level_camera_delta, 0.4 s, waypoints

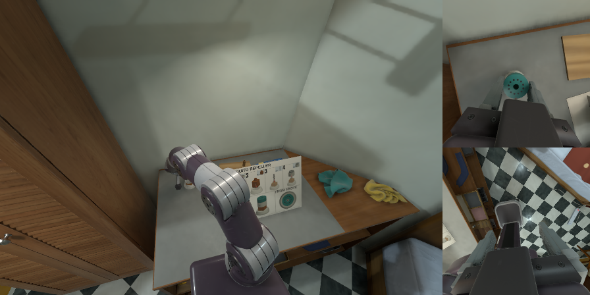R 398 492 -155, 0 100 0, 22 0 -98, 94. L -200 754 585, 9 88 46, 99 -1 -17, 51. Base. Head 77 43. Camera 873, 0 68 73, 100 0 0

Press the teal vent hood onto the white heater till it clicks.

R500500500500500500500 L502500501500500500480 B500500500
